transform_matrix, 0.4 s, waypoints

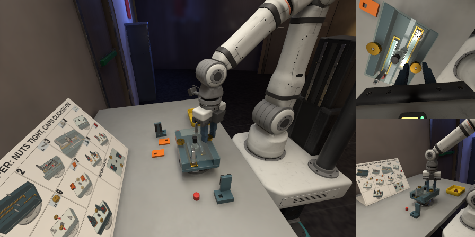R 329 50 114, 0 0 -100, -85 -52 0, 31. Base. Camera 481 508 474, -9 -86 -51, -99 14 -6
matrix: 0.524 -0.852 -0.002 0.329 -0.852 -0.524 0.001 0.050 -0.002 0.002 -1.000 0.114; gripper: 0.031
base: 0.000 0.000 0.000

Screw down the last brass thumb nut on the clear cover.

matrix: 0.456 -0.890 -0.005 0.328 -0.890 -0.456 0.001 0.050 -0.003 0.004 -1.000 0.113; gripper: 0.000
